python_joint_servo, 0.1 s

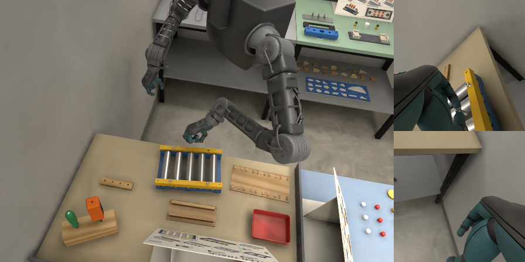R joints -17 48 -27 129 22 -79 46, 270 -231 84, -43 0 -90, 90 -1 -43, 23, tips 15 20 124, 15 73 126, 6 43 74, -10 40 66. L joints 29 59 -98 135 -25 -75 73, 282 162 106, 21 21 -96, -91 40 -11, 1, tips 17 -34 106, 19 -56 108, 6 -43 71, -10 -41 63. Torso joints 560. Base. Camera 738 851 1211, -36 -52 -78, -86 50 6
right.servo_j([-0.300, 0.845, -0.465, 2.255, 0.385, -1.375, 0.807])
right.gripper.move(0.023)
right.move_thumb(0.015, 0.020, 0.124)
right.move_index(0.015, 0.073, 0.126)
right.move_middle(0.006, 0.043, 0.074)
right.move_ring(-0.010, 0.040, 0.066)
left.servo_j([0.504, 1.022, -1.709, 2.352, -0.431, -1.304, 1.279])
left.gripper.move(0.001)
left.move_thumb(0.017, -0.034, 0.106)
left.move_index(0.019, -0.056, 0.108)
left.move_middle(0.006, -0.043, 0.071)
left.move_ring(-0.010, -0.041, 0.063)
torso.move(0.560)
base.move(0.000, 0.000, 0.000)

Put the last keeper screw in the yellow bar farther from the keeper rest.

right.servo_j([-0.300, 0.846, -0.465, 2.256, 0.384, -1.376, 0.807])
right.move_middle(0.006, 0.043, 0.075)
left.servo_j([0.417, 1.135, -1.763, 2.386, -0.586, -1.269, 1.357])
left.gripper.move(0.000)
left.move_middle(0.006, -0.043, 0.072)
